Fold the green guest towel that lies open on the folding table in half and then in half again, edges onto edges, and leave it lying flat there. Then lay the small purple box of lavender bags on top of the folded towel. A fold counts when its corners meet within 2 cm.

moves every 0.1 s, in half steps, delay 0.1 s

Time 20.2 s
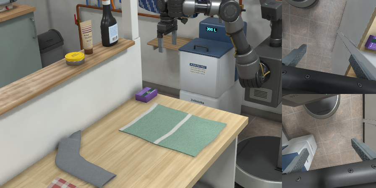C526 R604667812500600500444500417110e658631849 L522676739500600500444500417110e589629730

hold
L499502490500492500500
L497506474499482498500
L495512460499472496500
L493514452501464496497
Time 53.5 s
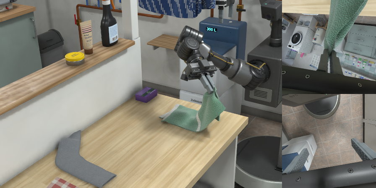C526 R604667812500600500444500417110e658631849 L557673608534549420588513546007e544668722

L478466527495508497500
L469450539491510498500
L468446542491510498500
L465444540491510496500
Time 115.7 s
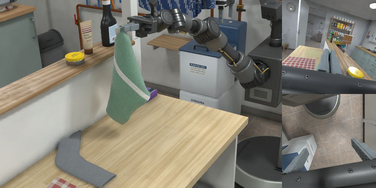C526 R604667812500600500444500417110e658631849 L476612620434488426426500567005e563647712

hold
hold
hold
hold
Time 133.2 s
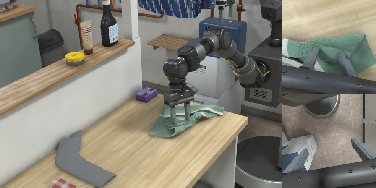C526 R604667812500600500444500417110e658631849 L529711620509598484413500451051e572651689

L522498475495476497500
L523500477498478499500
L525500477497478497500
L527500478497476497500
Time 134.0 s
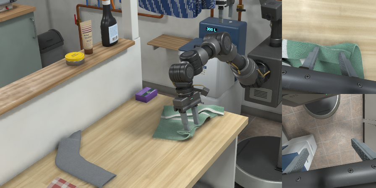C526 R604667812500600500444500417110e658631849 L538711611517597483431500428051e572654685

hold
L511500495498496499500
L520500490497490497500
L525498487496486495500
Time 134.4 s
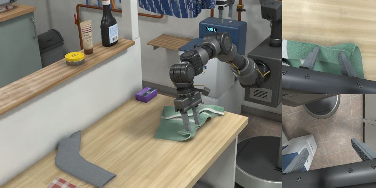C526 R604667812500600500444500417110e658631849 L540711611518597483433499426051e572654685

L525500487496486495500
L527500486496486495500
L528500488496486495500
L526498489496486495500
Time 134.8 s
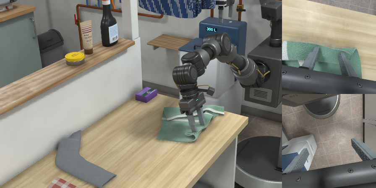C526 R604667812500600500444500417110e658631849 L546711608524595483442500419051e572655685

L526500491496486495500
L526500491496484493500
L529500492496484493500
L529500492496486493500
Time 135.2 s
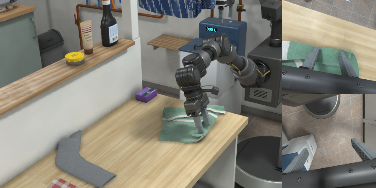C526 R604667812500600500444500417110e658631849 L551711606530594483451500413051e571656684

L527502493496488495500
L517500495497492497500
hold
hold
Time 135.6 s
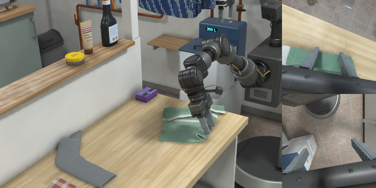C526 R604667812500600500444500417110e658631849 L555711605534593484456500410051e571657684

hold
L502474499500500500504
L501448504500498500510
L499432525497496505500
L495432549496494509506
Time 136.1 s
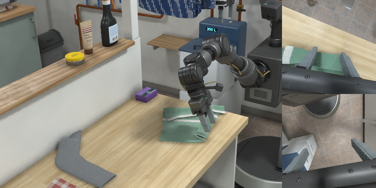C526 R604667811500600500444500417110e658631849 L555705605534593484457500410061e572654686

L493434566495494512500
L492440569495494514503
L492450560495494512500
L492462548496494509500
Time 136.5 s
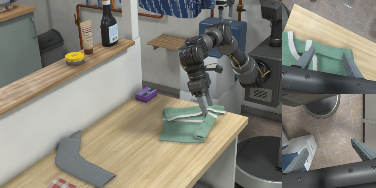C526 R604667812500600500444500417110e658631849 L553692618526595481461492408070e576643698

L495480526
hold
hold
hold
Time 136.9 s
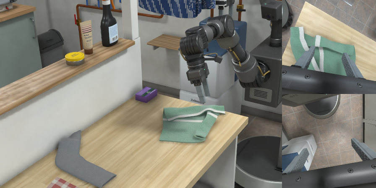C526 R604667812500600500444500417110e658631849 L552688623524595480463490407070e577641701

hold
L502502499500510500500
L499508496499522498497
L498510494499530498500
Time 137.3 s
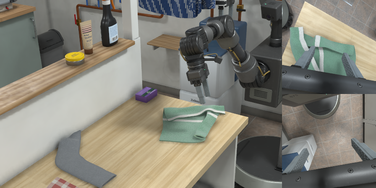C526 R604667812500600500444500417110e658631849 L552689623523595479459490409070e578640702

L498512494499534498500
L498512494499538498500
L498514494499538496497
L498514494499538496500
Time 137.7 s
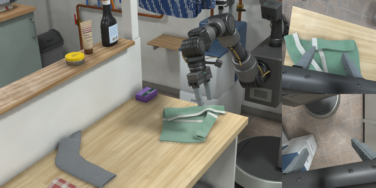C526 R604667812500600500444500417110e658631849 L552691621519595474437491423064e579639704

L498514494499536496497
L498512494499536498500
L498514494499538498500
L497514497499538496500
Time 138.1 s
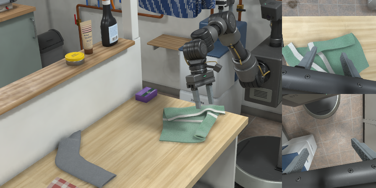C526 R604667812500600500444500417110e658631849 L551694620514594469419493442061e581637706

L497514497499538496496
L496512495499538496500e498498507
L498514494499536498500e499500502
L498514494499536498500
